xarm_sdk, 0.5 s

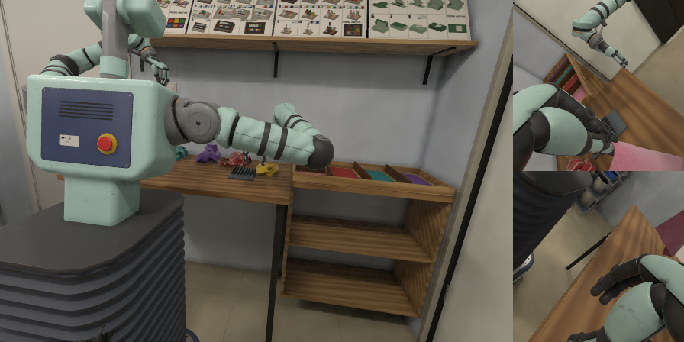R 360 -338 934, 0 -1 -100, 0 100 -1, 44, tips 13 11 105, 18 67 105, 3 68 105. L 452 80 1193, 0 0 -100, 0 100 0, 0, tips 12 -37 105, 19 -39 105, 4 -40 105. Base. Camera -560 -466 1158, 96 13 -27, 15 -99 6
right.set_servo_cartesian([360.0, -338.3, 934.5, -179.6, 0.2, 179.9])
right.set_gripper_position(466)
right.move_thumb(12.7, 10.9, 104.6)
right.move_index(17.9, 67.2, 105.5)
right.move_middle(3.4, 68.1, 105.4)
left.set_servo_cartesian([452.2, 80.5, 1193.3, -179.8, 0.0, -180.0])
left.set_gripper_position(0)
left.move_thumb(11.6, -36.6, 105.3)
left.move_index(18.8, -39.3, 104.5)
left.move_middle(4.3, -39.8, 105.1)
base.move(0.0, 0.0, 0.0)

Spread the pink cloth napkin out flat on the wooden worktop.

right.set_servo_cartesian([362.7, -338.0, 934.2, -179.6, 0.1, 180.0])
right.set_gripper_position(463)
right.move_thumb(12.8, 10.9, 103.8)
right.move_index(17.9, 66.8, 105.5)
right.move_middle(3.3, 67.9, 105.4)
left.set_servo_cartesian([456.5, 80.6, 1192.1, -179.7, -0.2, -179.9])
left.move_thumb(14.9, -57.1, 97.2)
left.move_index(16.0, -26.9, 98.4)
left.move_middle(4.4, -34.1, 102.4)
base.move(0.2, 0.0, 0.0)
